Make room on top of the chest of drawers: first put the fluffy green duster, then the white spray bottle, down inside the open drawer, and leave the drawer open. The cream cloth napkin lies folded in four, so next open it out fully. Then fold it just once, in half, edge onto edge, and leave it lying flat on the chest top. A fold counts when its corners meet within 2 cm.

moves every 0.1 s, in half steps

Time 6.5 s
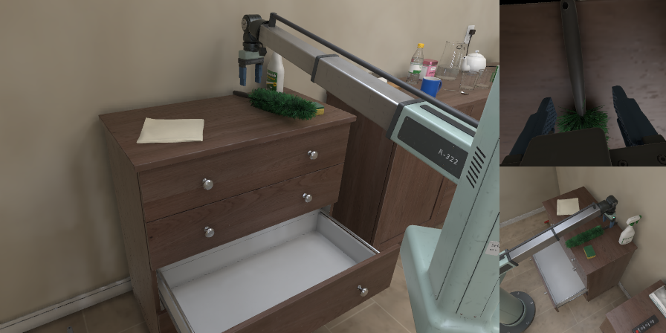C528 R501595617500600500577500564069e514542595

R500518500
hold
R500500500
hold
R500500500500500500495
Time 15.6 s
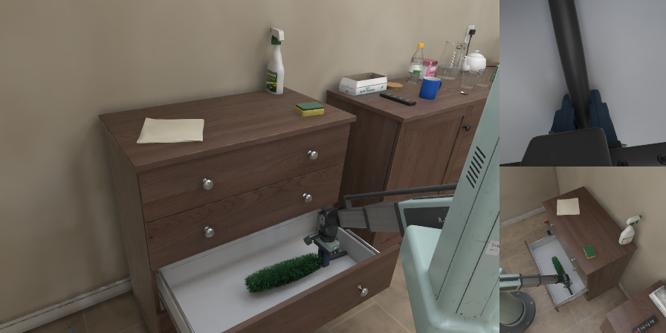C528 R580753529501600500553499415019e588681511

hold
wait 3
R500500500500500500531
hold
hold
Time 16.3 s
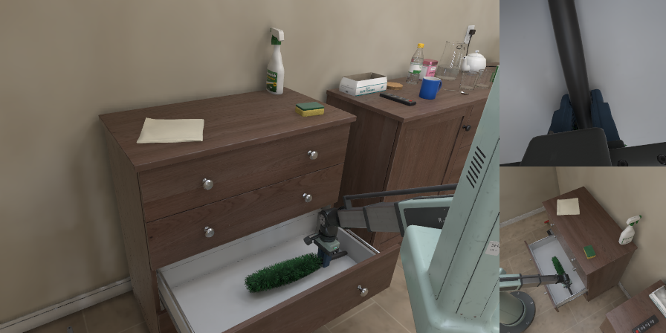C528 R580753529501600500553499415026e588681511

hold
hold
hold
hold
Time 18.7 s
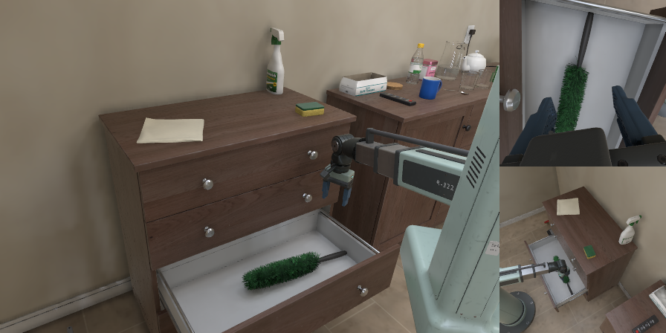C528 R582675532501600502581500442069e591615508

R503388505500474500503
R503386505500474500500
R503388507502476499504
R505388506502476499500
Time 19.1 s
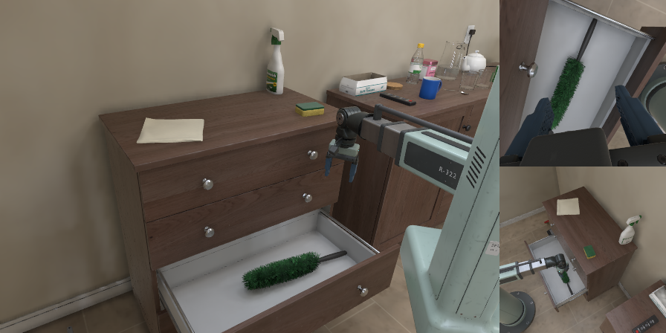C528 R583651533501600503590501457076e592595508

R503390507502476499503
R503386507502476499500
R503388507502476499503
R503386507500474500500
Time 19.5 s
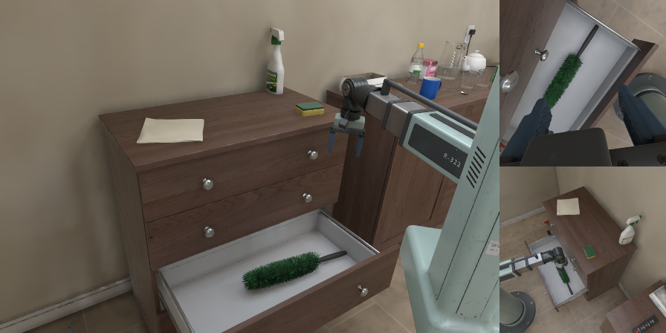C528 R584627534500600504597501474082e593575508

R503390510500474500504
R500392513502476499500
R496394520502478499500
R489406532502480499500
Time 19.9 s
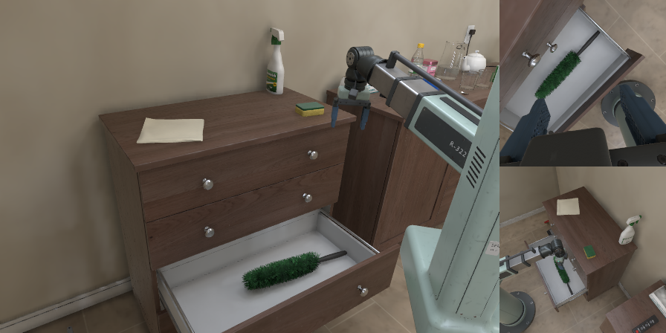C528 R584604537500600505600501491086e593555510

R484414545504482498500
R477420558504484500500
R470426568505486502503
R465434579507488501500
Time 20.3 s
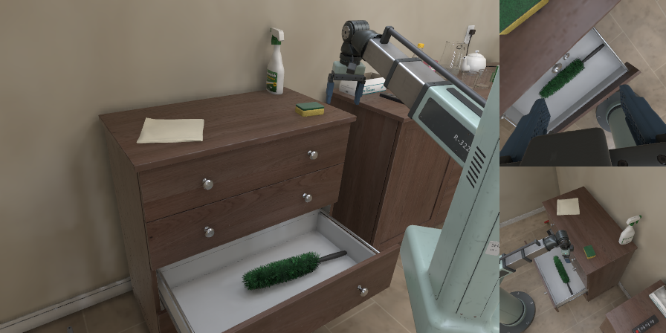C528 R578588549498600508600501502086e589540521

R459440586507488501500
R457440590507488501500
R457440591508490503503
R458442589510490502503
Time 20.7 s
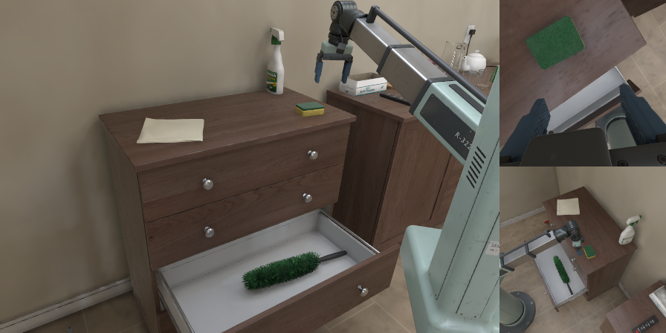C528 R570575568497599514599502510088e581528536

R457442591509490500503
R458442587507490501500
R458442589508490503500
R458440589508488503500
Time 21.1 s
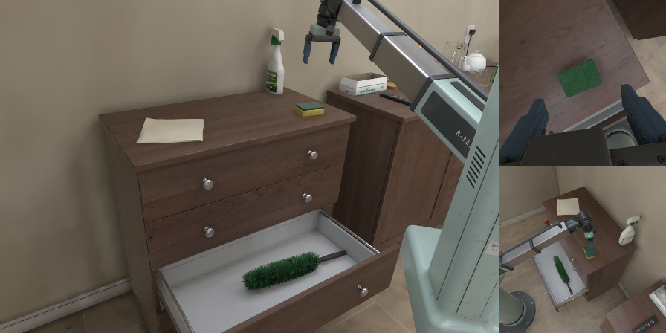C528 R561563587495598519598502518089e574517553

R457440591507488501500
R457440591507490501500
R458444589508490503500
R458442589508490503500
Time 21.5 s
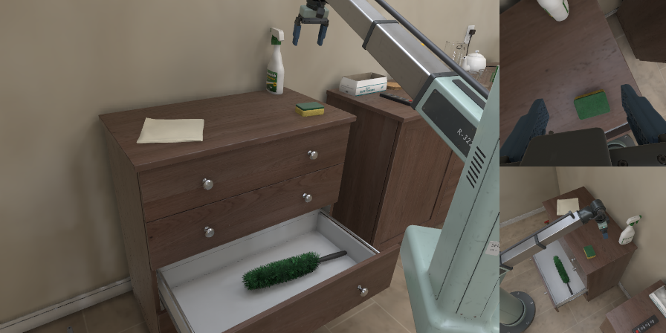C528 R552550606492597523596502526089e566505569

R458442589507490501500
R457440590509490500500
R458444589510490502500
R460454583508490503500
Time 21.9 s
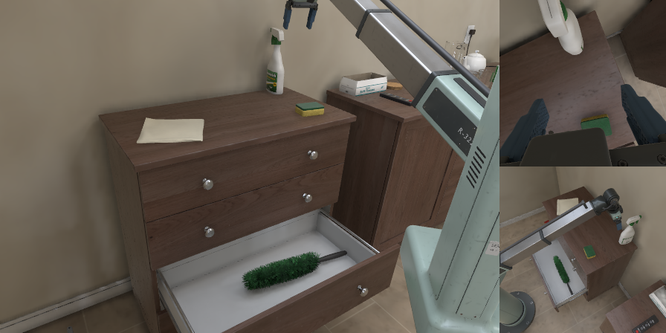C528 R544538625489595528594501533089e559494585

R458464584505492502500
R459482577504494500500
R463496571504494500500
R470510561
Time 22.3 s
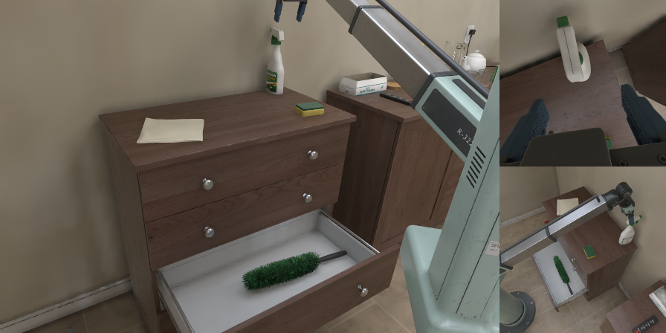C528 R536535641488594531593500538089e552490601

R472518553503498501500
R477524540
R483524530
R488520521
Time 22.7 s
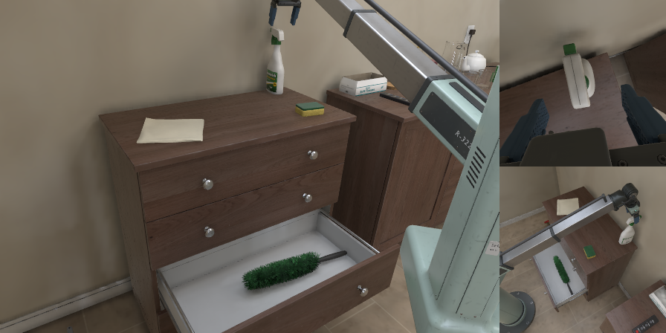C528 R531540650487594531592500538089e548494609

R493512512
R496506506
hold
hold
hold
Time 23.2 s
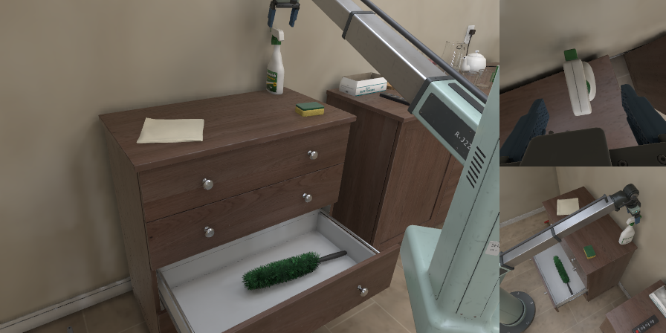C528 R531541651487594531592500538089e547495611

R496506500500500500495
R494516501500500500481
R491530504
R488540508
